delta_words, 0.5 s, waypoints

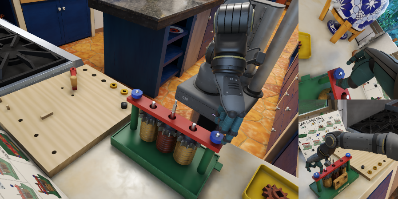R 185 288 296, 1 100 -1, -5 -1 -100, 30, tips 13 10 105, 12 68 105, 5 37 62. Base. Camera 471, 7 61 79, 99 -11 0

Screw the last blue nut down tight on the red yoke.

R left 1 tipaway 0 open 27t500485500i504518500m498523538 B500500500
